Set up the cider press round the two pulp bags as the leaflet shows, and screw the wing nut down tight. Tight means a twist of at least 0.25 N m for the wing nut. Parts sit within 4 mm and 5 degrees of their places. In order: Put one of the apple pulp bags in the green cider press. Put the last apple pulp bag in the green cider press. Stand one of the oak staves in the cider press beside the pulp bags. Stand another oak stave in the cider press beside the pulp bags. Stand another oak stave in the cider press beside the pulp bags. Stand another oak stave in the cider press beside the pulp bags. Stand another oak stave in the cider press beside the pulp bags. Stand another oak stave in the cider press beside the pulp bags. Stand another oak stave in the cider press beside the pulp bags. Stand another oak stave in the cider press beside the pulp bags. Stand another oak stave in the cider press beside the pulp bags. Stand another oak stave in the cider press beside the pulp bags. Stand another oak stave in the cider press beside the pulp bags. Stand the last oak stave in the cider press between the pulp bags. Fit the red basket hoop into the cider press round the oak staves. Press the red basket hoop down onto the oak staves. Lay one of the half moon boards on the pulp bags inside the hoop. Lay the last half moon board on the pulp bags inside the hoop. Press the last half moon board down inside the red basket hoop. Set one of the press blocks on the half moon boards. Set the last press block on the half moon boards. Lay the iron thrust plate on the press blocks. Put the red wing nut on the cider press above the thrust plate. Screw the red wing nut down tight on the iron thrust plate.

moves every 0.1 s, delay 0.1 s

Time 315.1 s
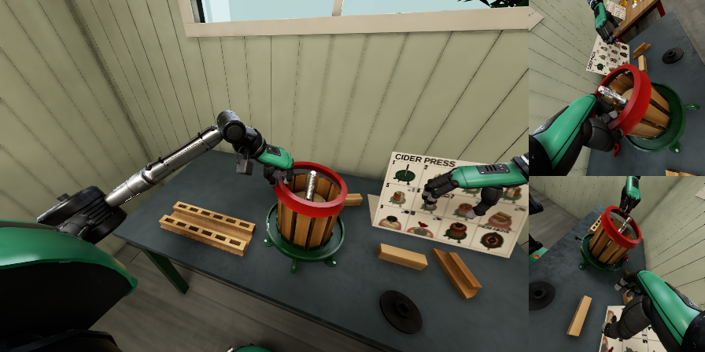C540 R615590322500600500415500552066t515506624i521587626m504587626r487587622l473589609e611561236 L509587346500599516401502486000t513460623i522446623m504446624r490457556l478458551e413568305

L500503499
L500503499
L501503499
L500503499
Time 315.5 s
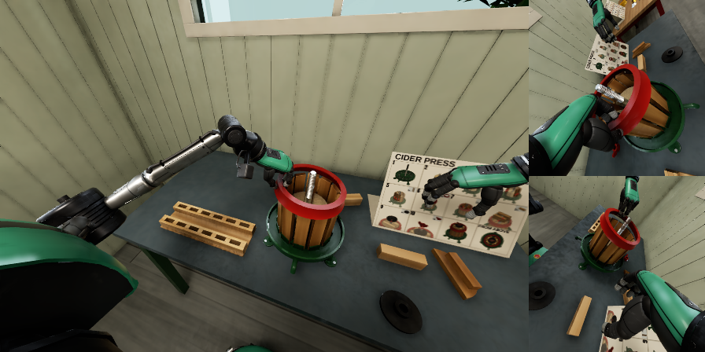C540 R615590322500600500415500552066t515506624i521587626m504587626r487587622l473589609e611561236 L509590346500599516401502486000t513460623i522446623m504446624r490457556l478458551e413569304

L500504499
L500503500
L500503500
L500503499
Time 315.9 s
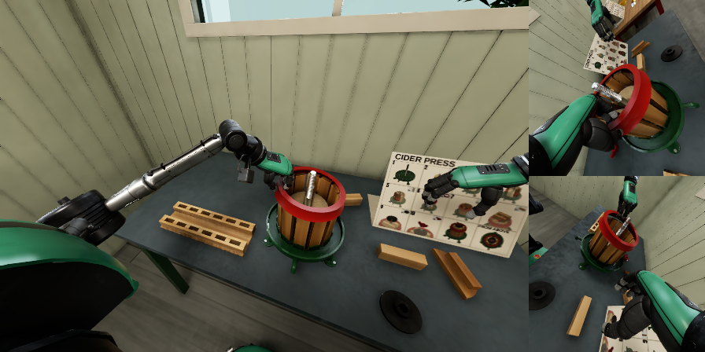C540 R615590322500600500415500552066t515506624i521587626m504587626r487587622l473589609e611561236 L509592346500599516401502486000t513460623i522446623m504446624r490457556l478458551e413569304

L500503499
L500502499
hold
hold
